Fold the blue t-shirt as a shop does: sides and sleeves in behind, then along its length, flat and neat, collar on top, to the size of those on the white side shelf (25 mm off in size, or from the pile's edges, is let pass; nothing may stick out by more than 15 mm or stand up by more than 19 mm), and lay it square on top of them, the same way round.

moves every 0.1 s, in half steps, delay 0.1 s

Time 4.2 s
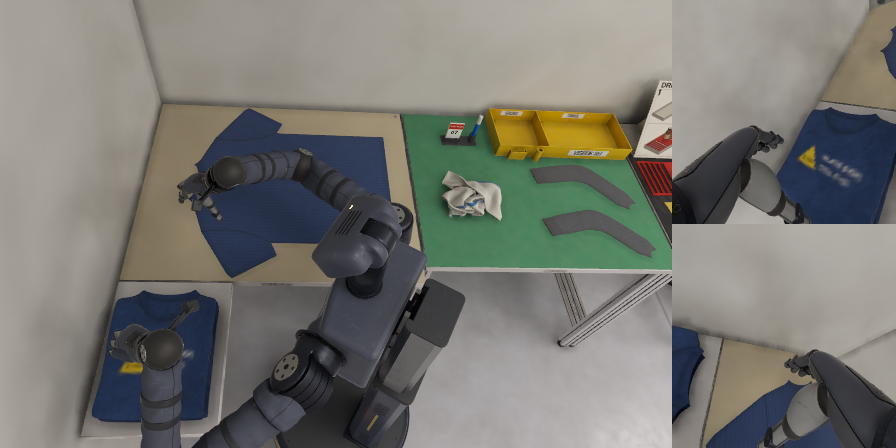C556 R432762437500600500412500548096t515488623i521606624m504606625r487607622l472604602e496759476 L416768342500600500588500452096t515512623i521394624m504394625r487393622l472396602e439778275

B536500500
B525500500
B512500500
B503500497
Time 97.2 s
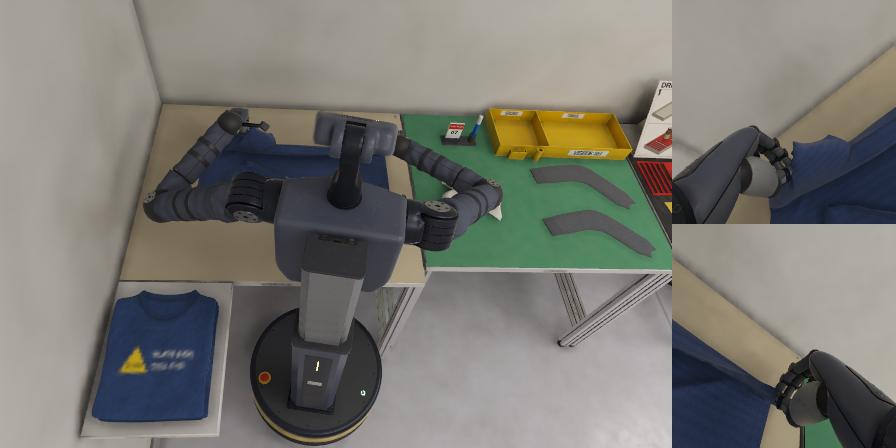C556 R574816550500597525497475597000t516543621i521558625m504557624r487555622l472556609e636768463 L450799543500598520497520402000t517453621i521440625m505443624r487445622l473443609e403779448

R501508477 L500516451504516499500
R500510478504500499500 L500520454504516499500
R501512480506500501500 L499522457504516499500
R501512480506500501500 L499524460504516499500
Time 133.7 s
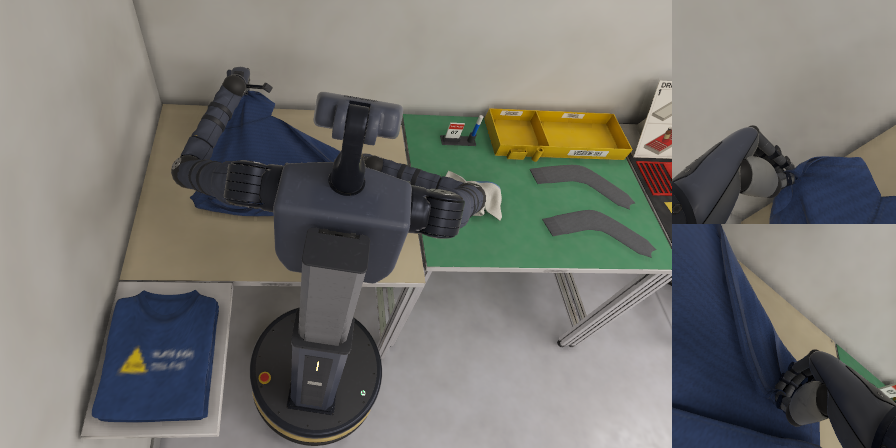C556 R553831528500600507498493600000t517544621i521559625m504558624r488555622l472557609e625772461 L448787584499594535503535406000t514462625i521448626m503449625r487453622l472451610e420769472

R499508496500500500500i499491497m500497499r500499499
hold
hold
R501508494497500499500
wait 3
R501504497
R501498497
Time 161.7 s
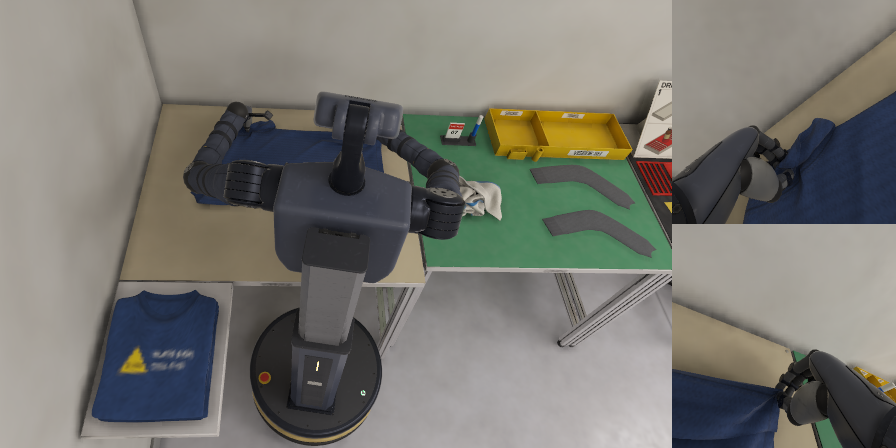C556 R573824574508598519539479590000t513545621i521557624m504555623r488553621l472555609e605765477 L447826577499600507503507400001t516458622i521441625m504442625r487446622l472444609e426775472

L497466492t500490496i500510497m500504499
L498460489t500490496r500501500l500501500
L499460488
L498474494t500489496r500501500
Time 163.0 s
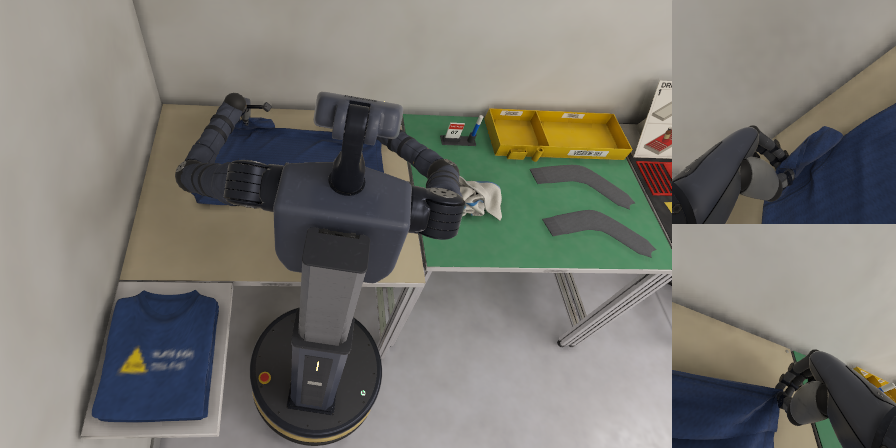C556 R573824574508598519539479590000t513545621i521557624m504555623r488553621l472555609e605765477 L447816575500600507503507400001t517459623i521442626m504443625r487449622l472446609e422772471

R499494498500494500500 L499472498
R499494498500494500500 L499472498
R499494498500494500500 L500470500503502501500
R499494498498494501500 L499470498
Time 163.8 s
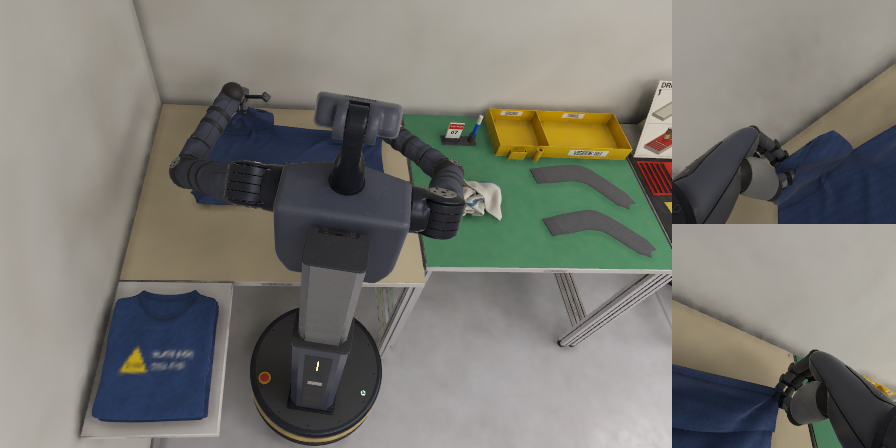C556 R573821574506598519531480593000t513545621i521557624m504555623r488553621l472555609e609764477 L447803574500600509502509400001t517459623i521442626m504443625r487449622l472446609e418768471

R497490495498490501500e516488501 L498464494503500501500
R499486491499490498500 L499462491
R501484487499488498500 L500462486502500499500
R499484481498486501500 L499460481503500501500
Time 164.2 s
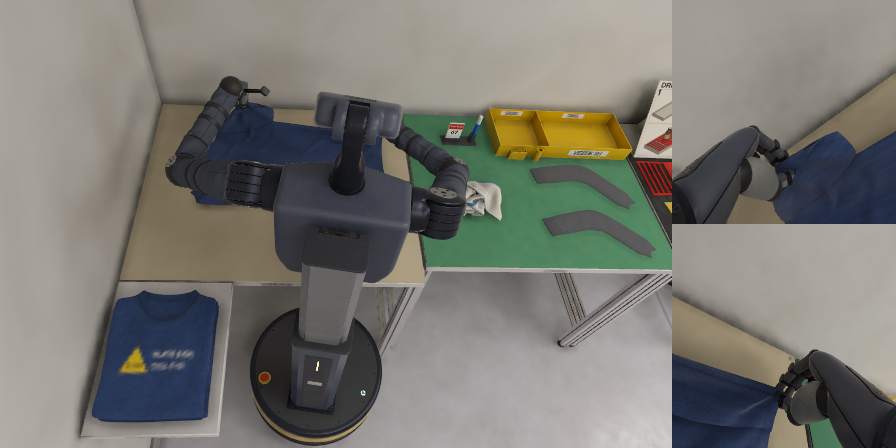C556 R572819573505598518525481595000t513545621i521557624m504555623r488553621l472555609e612762476 L447795573500599511502511401001t517459623i521442626m504443625r487449622l472446609e416766471

R499482477498486501500 L499462474503500501500
R499484477498486501500 L500470471
R499488477498486501500 L498478470503500501500
R500494476498486501500 L499486467
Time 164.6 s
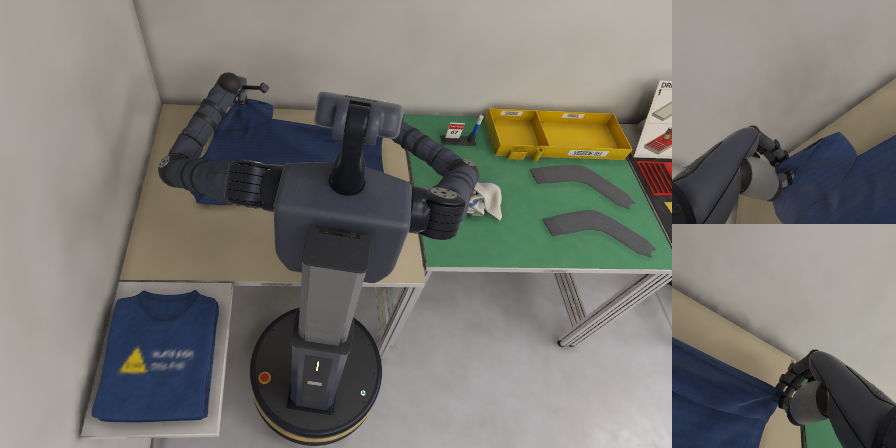C556 R572815568503598518514482597000t513545621i521557624m504555623r488553621l472555609e619761474 L447787568500599513502513401001t517459623i521442626m504443625r487449622l472446609e412764468

R502496474500486500500 L500492461
R501496473500486500500 L501496456
R498496472500486500500 L502498450
R499498474500486500500 L500498447
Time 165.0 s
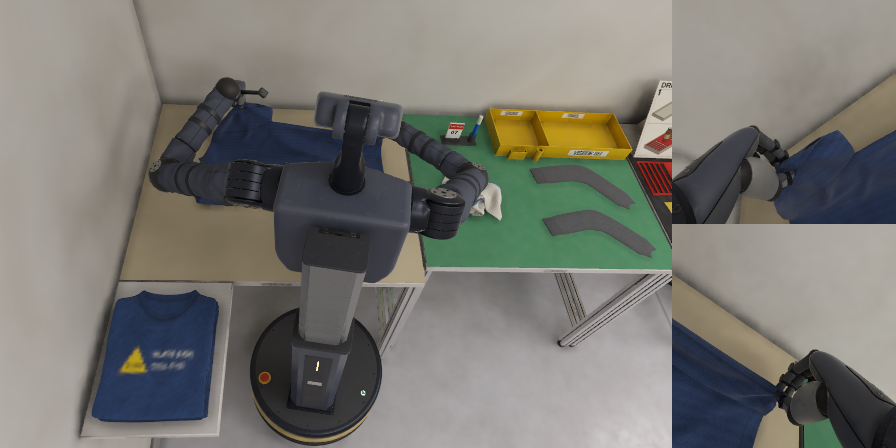C556 R572814562501598518503482598000t513545621i521557624m504555623r488553621l472555609e626760469 L447785558500599514502514401001t517459623i521442626m504443625r487449622l472446609e405762459

R499500474498484501500 L500500447
R499500474498486501500 L501502448
R501502477500488500500 L500506451497500499500e472472466
R500506478500488500500 L500512451
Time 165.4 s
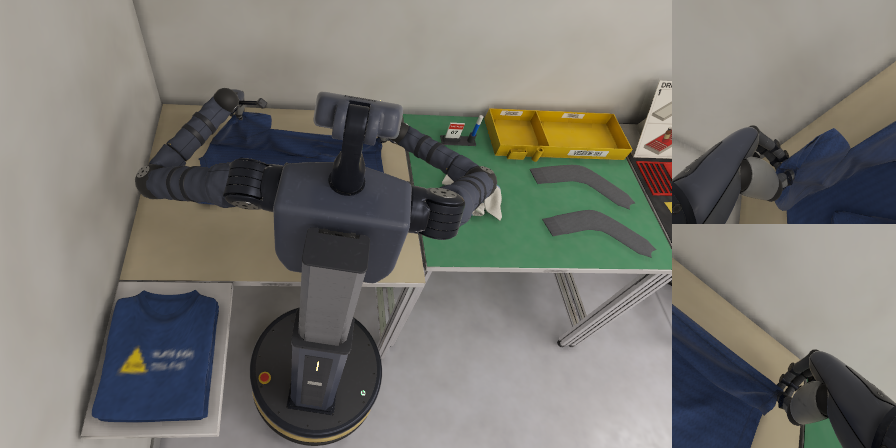C556 R571814557499598517493483598000t513545621i521557624m504555623r488553621l472555609e630760466 L447785548500599515502515401001t517459623i521442626m504443625r487449622l472446609e401759453

R500508478500488500500e516492489 L500518451497500499500
R500508478500488500500 L500520451497500499500
R502510482500490500500t503506498 L500524454496500501500
R500512483498490501500 L501526456
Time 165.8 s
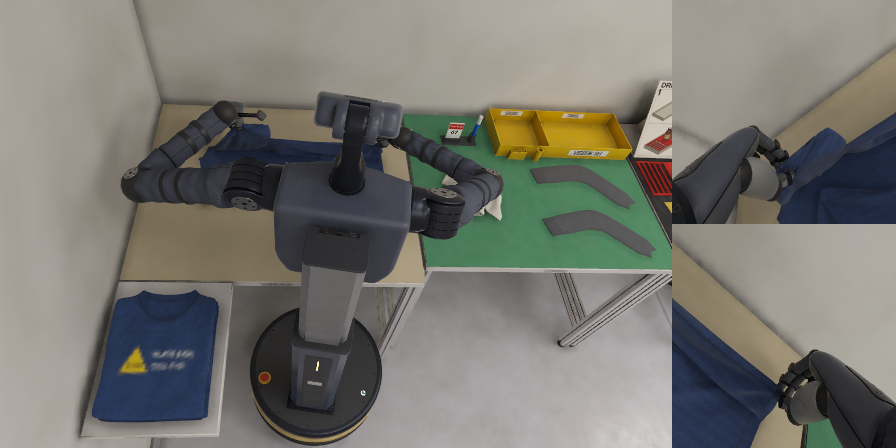C556 R571815552497598518484482597000t513546621i521557624m504555623r488553621l472555609e634758463 L447789537500599513502513401001t517459623i521442626m504443625r487449622l472446609e395752444

R499510484500490500500m500499500 L500526458497500499500
R500510486500490500500i500492498 L500526461497500499500
R500510486500490500500 L500526461497500499500
R501510487500490500500t503507498r500499500l500499500 L499526464497500499500
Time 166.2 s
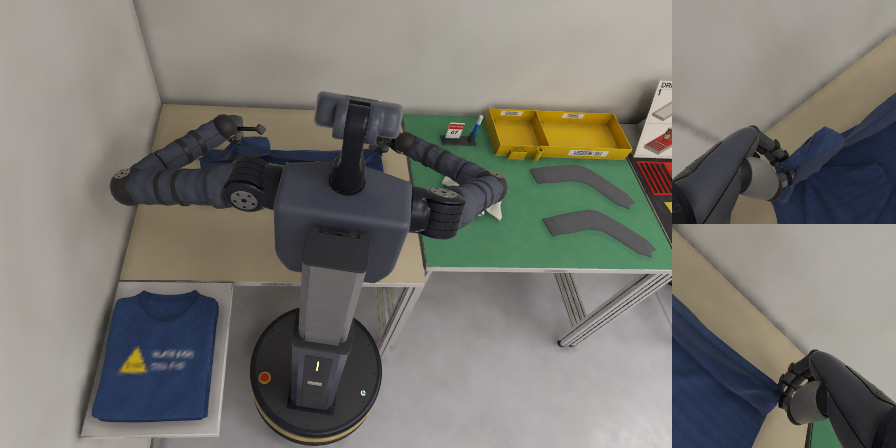C556 R571818548496598517476483596000t513546621i521557625m504555623r488553621l472555609e636758461 L447795527500599511502511401001t517459623i521442626m504443625r487449622l472446609e392747438

R501510487500490500500m500499500 L502528467
R502510489500492500500i499492497m500498500 L500530468498500501500
R500510490500492500500t503508497r500499500l500499500 L500532471497500499500
R500510490500492500500 L499532474497500499500
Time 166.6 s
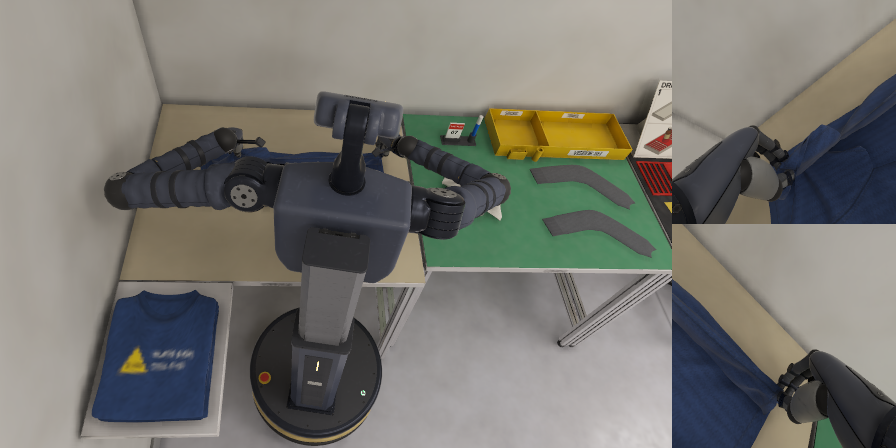C556 R571820545495598517470483594000t513546621i522556625m504554624r488553621l472555609e638758460 L447801520500600509502509400001t517459623i521442626m504443625r487449622l472446609e391745433

R500510490500494500500i499491497r500499500l501499500 L500530476
R499510491500494500500 L501528477
R500508493500494500500 L500528478498500501500
R501508494500494500500m501498499r500499500l500499500 L499528481
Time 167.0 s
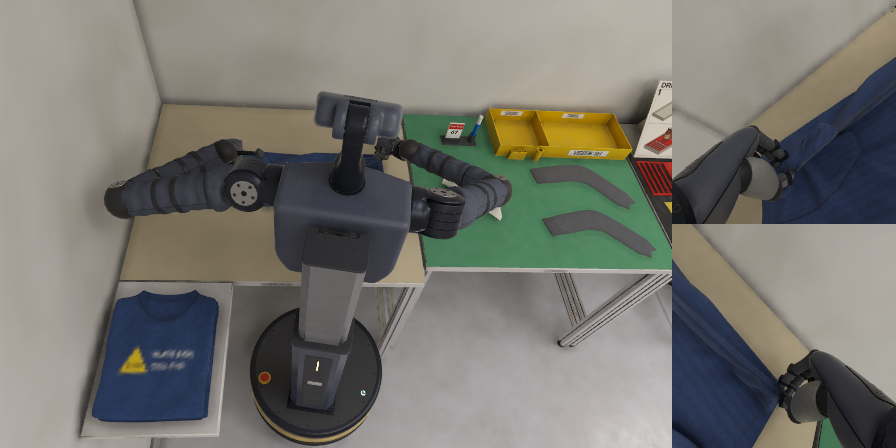C556 R571822543494598517465482592000t513546621i522556625m504554624r488552621l473554609e639758458 L447808514500600508502508400001t517459623i521442626m504443625r487449622l472446609e391748428

R501508494500494500500 L500526483
Rt504508497 L501518487
hold
R500500500
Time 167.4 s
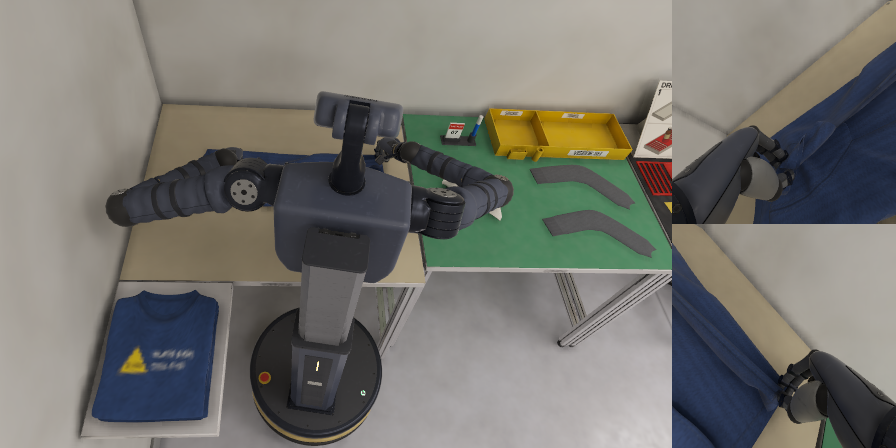C556 R571824542494598516461483590000t513546621i522555625m505553624r488551621l473553609e639758458 L447813511500600508502508400001t517459623i521442626m504443625r487449622l472446609e392751425

hold
hold
hold
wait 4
R499496503498502501500 L500478510499500498500
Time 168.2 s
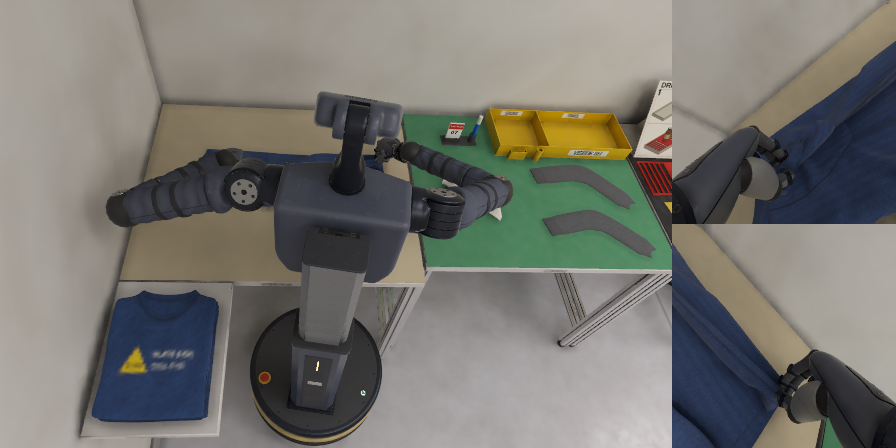C556 R571824542494598516461483590000t513546621i522555625m505554624r488551621l473553609e639758458 L447813510500600508502508400001t517459623i521442626m504443625r487449622l472446609e392751425

R499490506499506503500 L501456523
R500484510501508502500 L501444536498500501500
R499482513500508500500 L499438547
R498480518500510500500 L499438559m500504499
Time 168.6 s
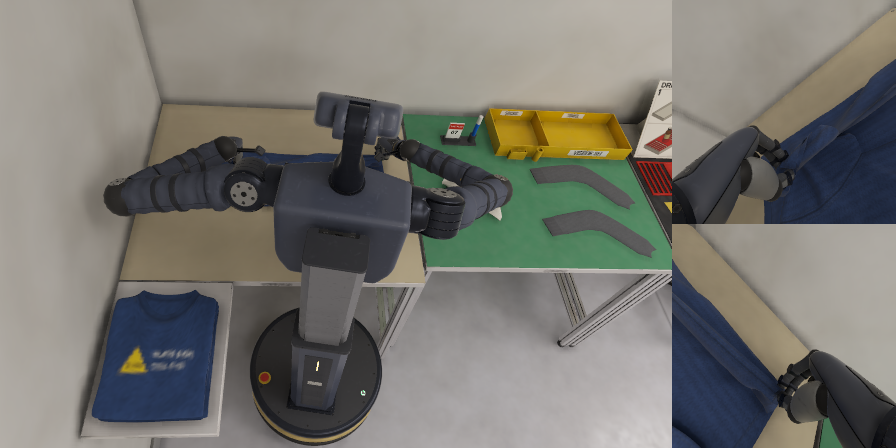C556 R571821544493598516465482592000t513546621i522555625m505554624r488551621l473553609e639758458 L447803517500600507502507400001t517459623i521442626m504443625r487449622l472446609e391747430

R499480520500510500500 L499442569
R500482524500510500500 L498448574
R499484527500512500500 L499456579m500504498l501501500
R499488527499512498500 L500464585
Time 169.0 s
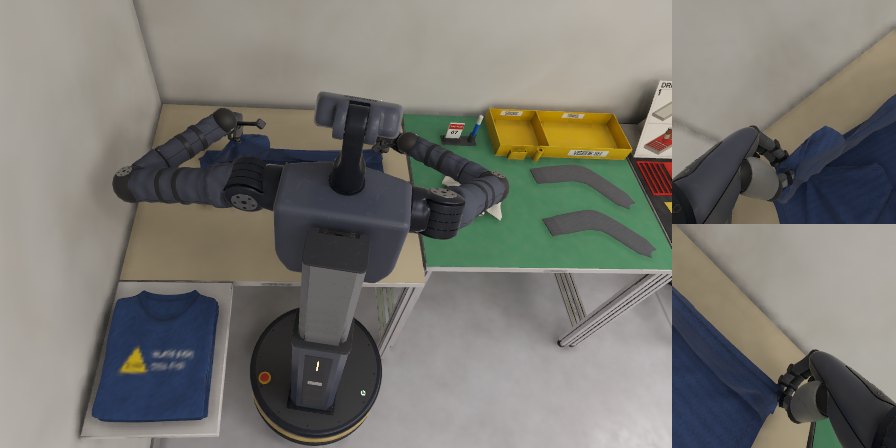C556 R571817549494598517473482595000t513546621i522555625m505554624r488551621l473553609e637758461 L447791532500600506503506400001t517459623i521442626m504444625r487449622l472446609e393748442

R499490530500510500500e483494521 L501474589
R498492533500510500500 L500484592
R498494533500512500500 L499494590
R499498530500510500500 L499504583
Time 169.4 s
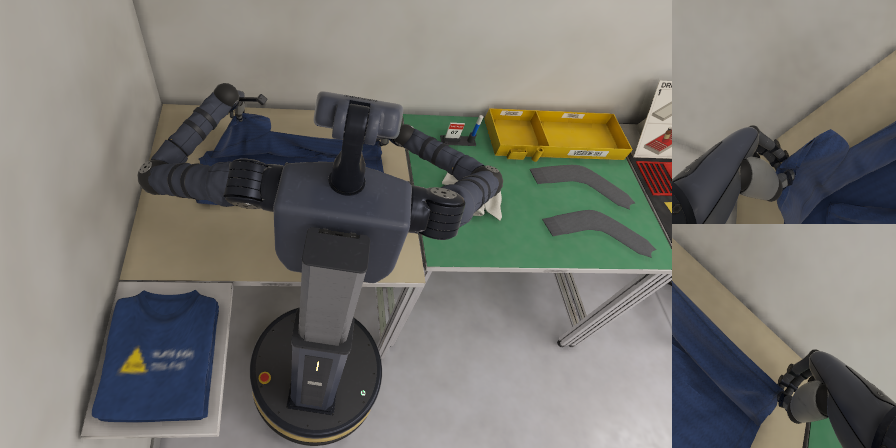C556 R571815556496599517481483597000t513546621i522555625m505554624r488551621l473553609e633757465 L447787552500600506502506400001t517459623i521442626m504444625r487449622l473447609e403759457

R499502530500510500500 L499512576
R499504527502510499500 L499516569
R499504523502508499500 L497520558
R500506514 L497518538
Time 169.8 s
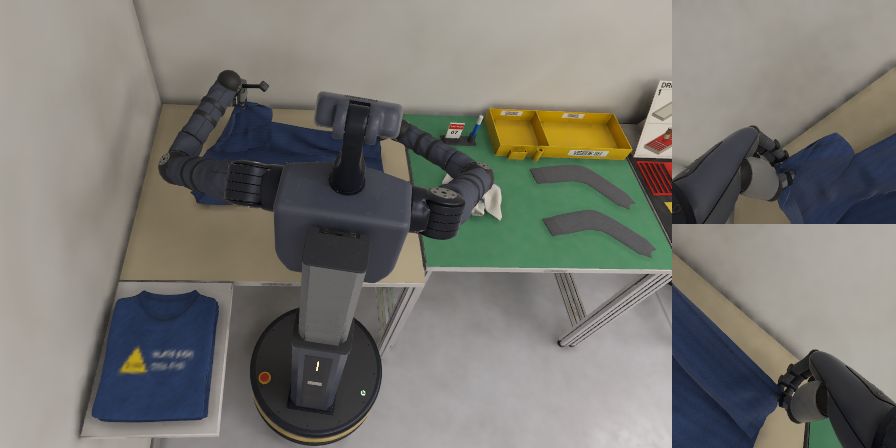C556 R571816562498598517488483598000t513546621i522555625m505554624r488551621l473553609e627758469 L447790568500600506502506400001t517459623i521442626m504444625r487449622l473447609e413763469

R500504507500502500500 L499512516
R499504496500500500500 L500504490
R498504487500496500500 L501500466
R499502481500494500500 L501496448
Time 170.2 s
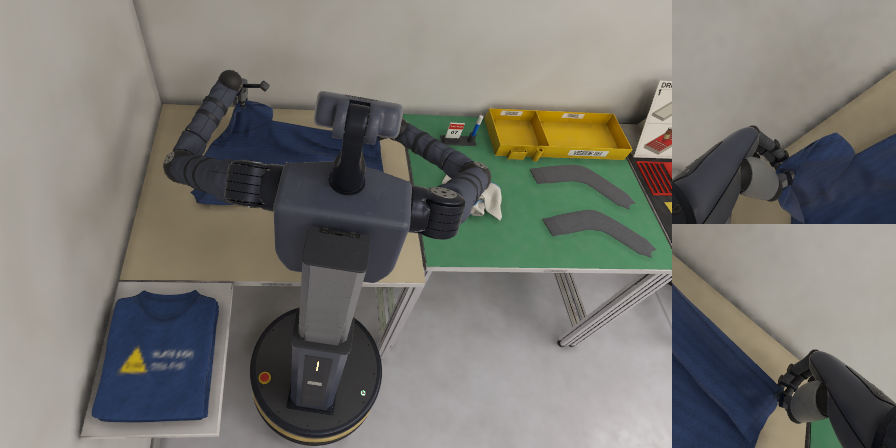C556 R570817563498599517489483598000t513546621i522555625m505554624r488551621l473553609e626759470 L447792570500600506502506400001t517459623i521442626m504444625r487449622l473447609e415764472

R501498477500492500500 L501494438
R501498477500490500500 L502498433
R501500477501490502500 L503502430
R501504477500490500500 L501508431
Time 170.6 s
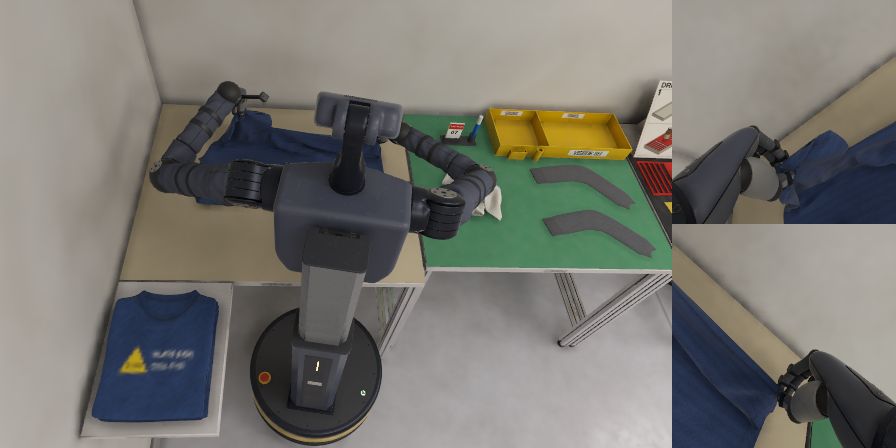C556 R570817558497598517483483597000t513546621i522555625m505554624r488551621l473553609e629759468 L447791556500600507503507400001t517459623i521442626m504444625r487449622l473447609e408763462

R501504477500490500500 L502514433
R500506478500490500500 L503520434
R500508478498490501500 L502524436
R501510480498490501500e516492491 L503530437e470468453
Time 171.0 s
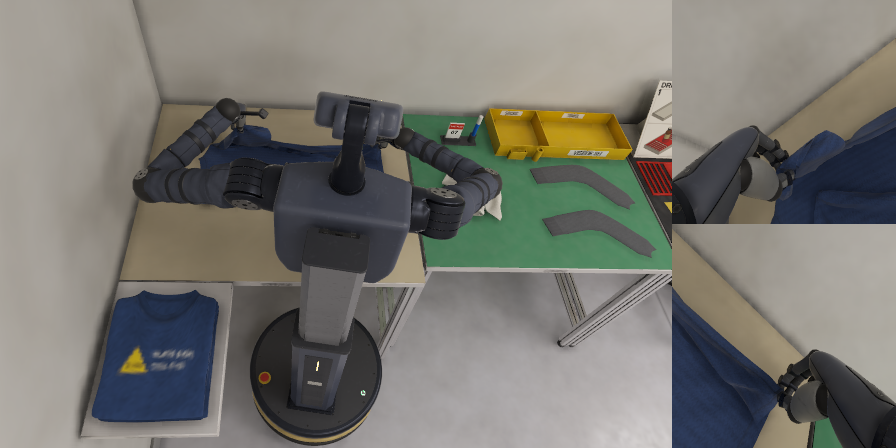C556 R570818553495598517475483595000t513546621i522555625m505554624r488551621l473553609e633759465 L447795541500600507503507400001t517459623i521442626m504444625r487449622l473447609e400760451

R501512480500490500500e513494491 L502536440
R501512480500490500500e510498490 L501542446
R500514483500492500500e509500492 L501544453
R501514487500492500500 L502544457
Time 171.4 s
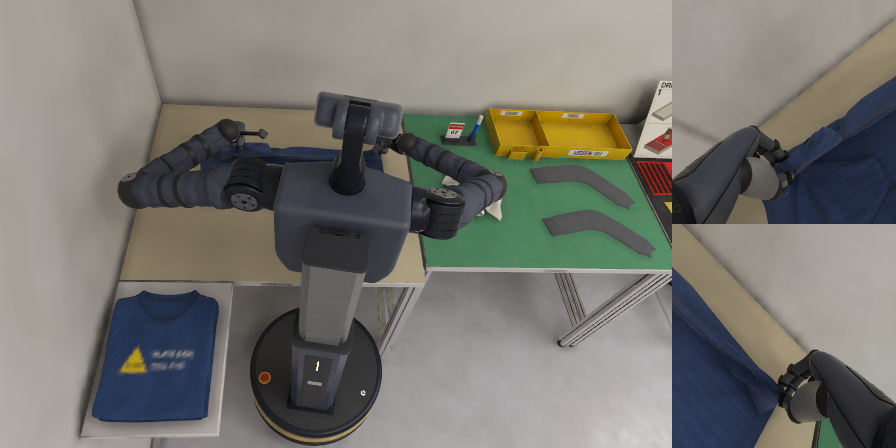C556 R571821549494599516468483593000t513546621i522555625m505554624r488551621l473553609e635758462 L448803528500600507502507400001t517459623i521442626m504444625r487449622l473447609e395753441

R502514489500492500500 L501544463
R502512492500492500500 L501542470
R500512490500494500500 L502540474
R500510493500496500500 L500534483
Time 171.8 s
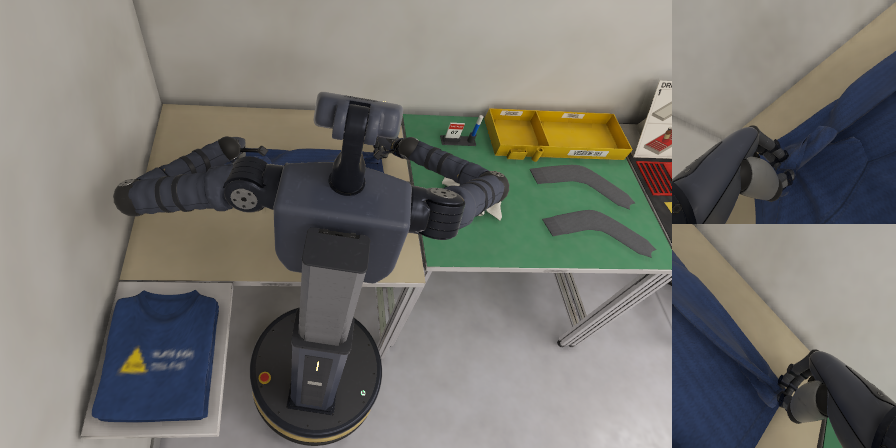C556 R571824547493599516463483591000t513546621i522555625m505554624r488551621l473553609e637758461 L448813521500600507502507400001t517459623i521442626m504444625r487449622l473447609e394753435

R499510496500496500500 L500526490
L501514494
hold
hold
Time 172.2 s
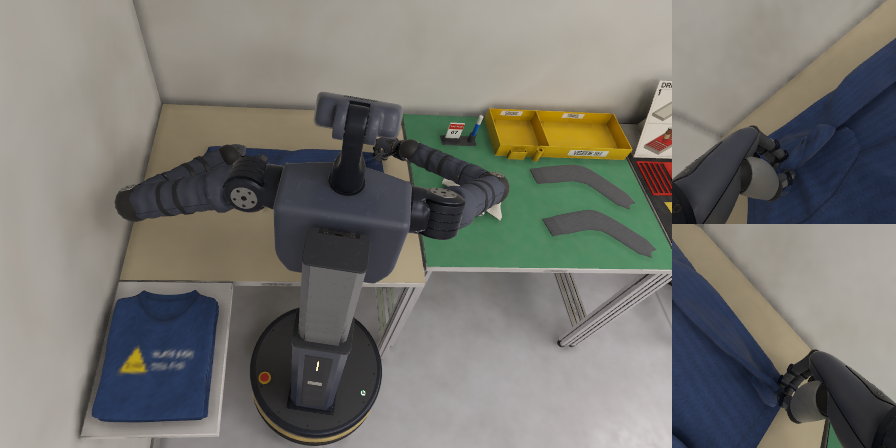C556 R570825546493598516461483590000t513546621i522555625m505554624r488551621l473553609e637758461 L448818519500600507503507400001t517459623i521442626m504444625r487449622l473447609e395756433

hold
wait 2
R502504496506500501500 L501512494507500500500
R502506492511500505500 L502524489517500500500
R502508489512500506500 L501526484522500500500
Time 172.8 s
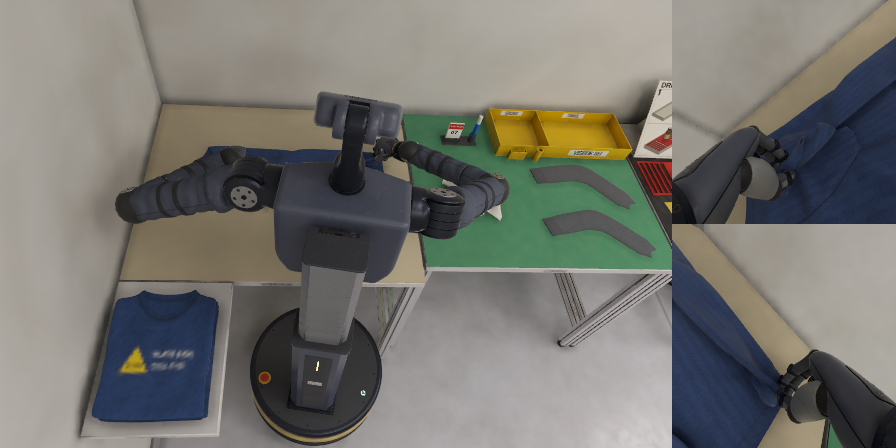C556 R571826545492598518461480590000t513546621i522555625m505554624r488551621l473553609e637759460 L448820518500599510503510401001t517459623i521442626m504444625r487449622l473447609e395757431

R500506490513500505500 L500526486522500500500
R502506492513500505500 L500524490520500501500
R503506493511500505500 L500520493518500502500
R502506496509500503500 L498512494513500501500
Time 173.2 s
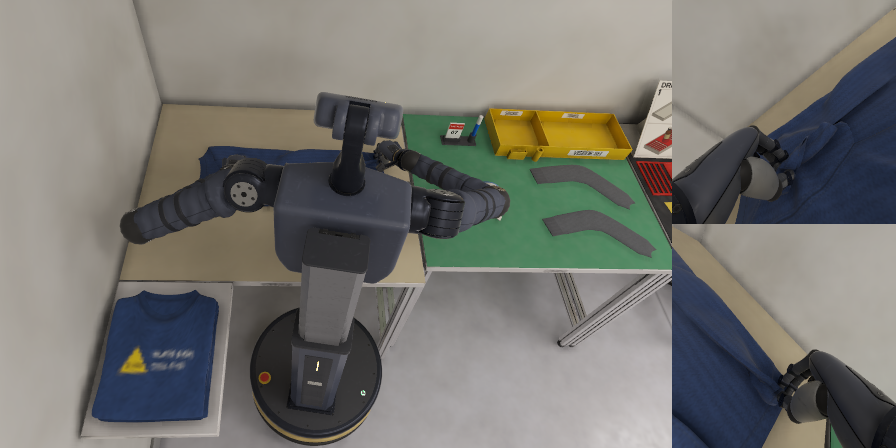C556 R571827544488595528462470587000t513546621i522555625m505554624r488551621l473553609e638765454 L449825516500597526502526403001t517459623i521442626m504444625r487449622l473447609e398764421

R501504497 L499506496507500500500
R499502496500500500500t503504499i499494498m500499500r500502501l500502500 L501502497502500499500t500492497i499509497m500502499r500499500l499498500
R499498496493500497500t502494502i499501500m499504501r500507501l500505500 L501500497497500499500t499501500i500502498m500498500r500493500l499494500
R499498496487502495500t502484503i499508500m499509501r500511500l499512500 L501498494493500500500t498511501i500495499m500492500r500489500l500488500
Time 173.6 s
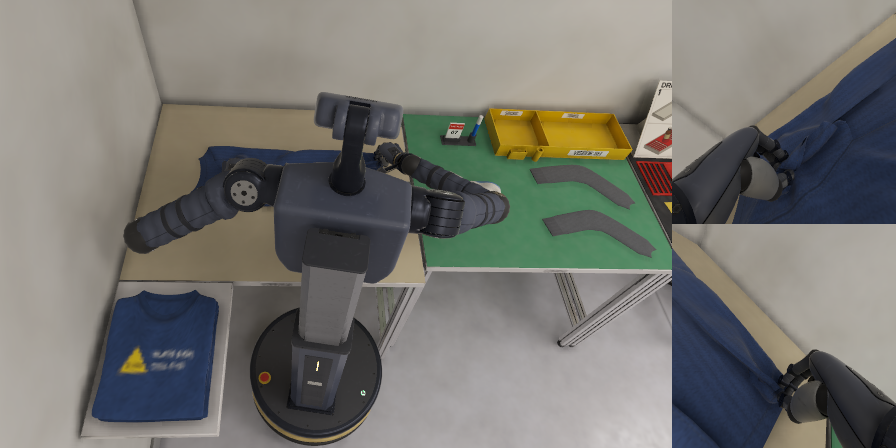C556 R571828543487595530462468587000t513546622i522555625m505554624r488552622l473554609e638767451 L449826515500595530502530405001t517459623i521441626m504444625r487448622l472446609e401767416

R501498494484504494500t502487503i499504500m500506501r500507500l500505500 L502498492487500499500t498509501i500498499m500496500r500492500l500493500
R500496490484506494500t501483501i499512500m500511500r500508499l500508500 L500496490483500500500t499516501i500489500m500489500r500491500l500491500
R500496490483508493500i500510500m500510500r500509500l500511500 L500496490483500500500i500491500r500490500l500490500
R501496494483508493500t500492500i500508500m500508500r500510500 L500498490483500500500t500507500
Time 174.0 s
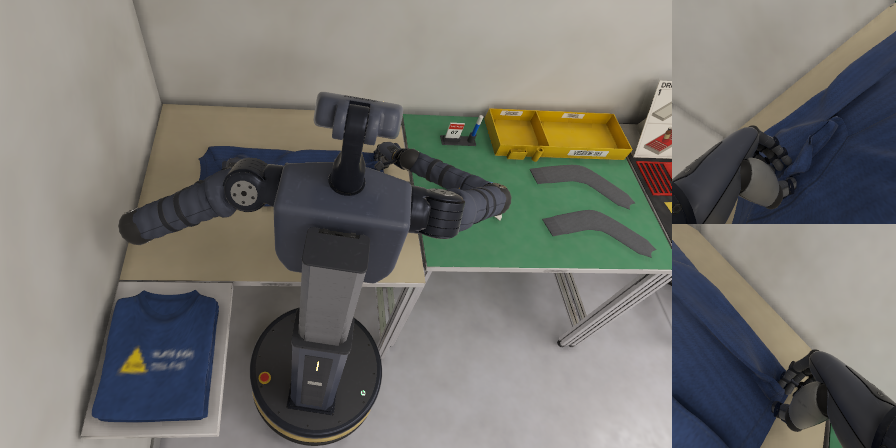C556 R571827541492598519464480591022t515528624i521565625m504565625r488563621l472564610e639763455 L449825513500598520502520402023t515472624i521435625m504434625r487436622l472435609e398763419

R501496497484508494500 L499498491483500500500t500502500
R501498497491506497500 L499498496488500501500
hold
hold
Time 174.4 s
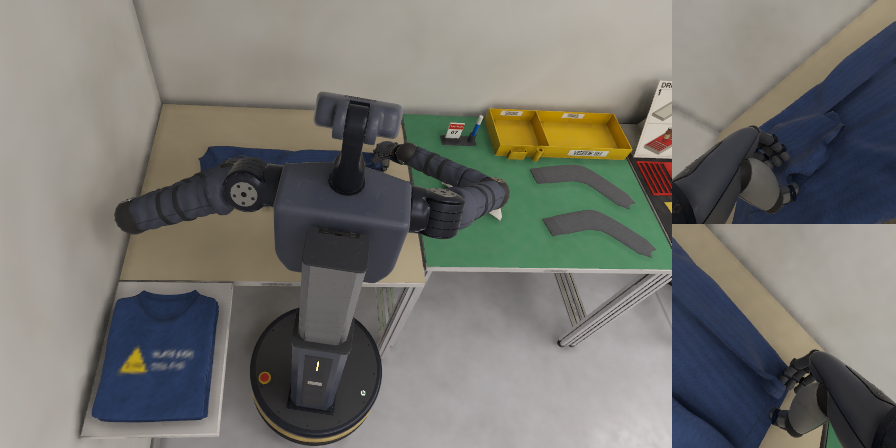C556 R571827540497599510468490594032t515523624i521570625m504570625r488571622l472572609e637761458 L449825511500599510502510401031t515477624i521430625m504430625r487429622l472428609e395759424

hold
R500492500499504498500 L499488498497500499500
R501482502497506499500e500490507 L499474498494500499500
R499476503497508499500e501484509 L499466498494500499500
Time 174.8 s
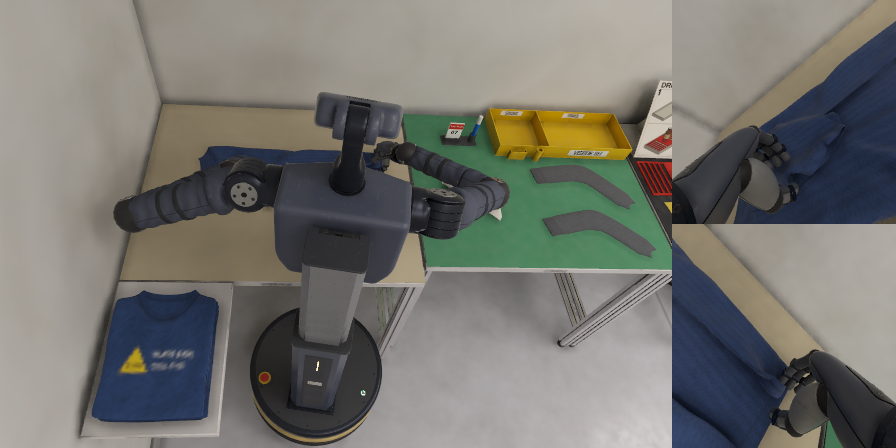C556 R571826540497600509470490595033t515523624i521570625m504570625r488571622l472572609e637761458 L449823511500600509502509400031t515477624i521430625m504430625r487429622l472428609e395758425

R501474502496510498500 L497464499493500500500
R502472499494512499500 L494464499493500500500e482448527
R502468499494512499500 L491462501493500500500e482442527
R504468499494514499500 L486464505493500500500e484440523
